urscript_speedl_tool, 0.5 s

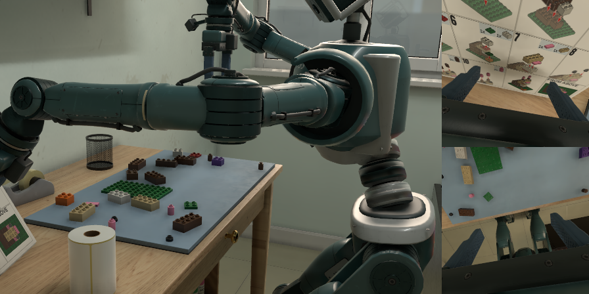R -4 136 1289, 0 100 0, 34 0 94, 110. L -390 291 781, -57 82 5, 9 0 100, 110. Base. Camera 449, 1 23 97, 100 -4 0

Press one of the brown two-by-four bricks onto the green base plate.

speedl(in_tool([0.000, 0.000, 0.000, 0.00, 0.00, 0.00]), a=5) # right
rq_move(0) # right
speedl(in_tool([-0.072, 0.005, 0.045, 0.00, -0.33, 0.01]), a=5) # left
rq_move(0) # left
set_base([0.000, 0.000, 0.000])
